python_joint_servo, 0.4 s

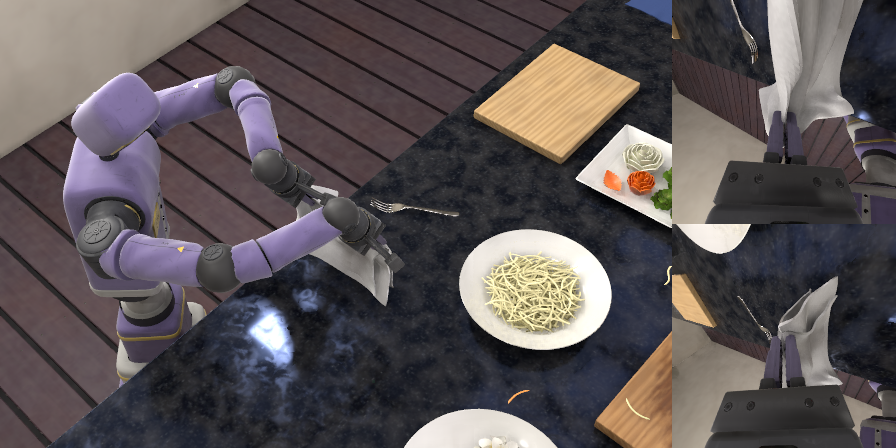R joints 106 30 -96 57 -72 68 72, 528 -123 174, 35 35 -87, -63 -60 -50, 4. L joints 116 5 -100 86 87 -99 32, 402 5 173, 35 34 -87, -62 -61 -49, 3. Torso joints 398. Camera 503 -1168 1440, -3 66 -75, 100 -3 -6
right.servo_j([1.859, 0.529, -1.676, 1.002, -1.255, 1.182, 1.252])
right.gripper.move(0.004)
left.servo_j([2.021, 0.083, -1.754, 1.496, 1.526, -1.730, 0.554])
left.gripper.move(0.003)
torso.move(0.398)

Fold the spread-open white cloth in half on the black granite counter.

right.servo_j([1.869, 0.530, -1.678, 1.024, -1.281, 1.119, 1.344])
right.gripper.move(0.006)
left.servo_j([2.042, 0.128, -1.776, 1.505, 1.462, -1.708, 0.434])
left.gripper.move(0.000)
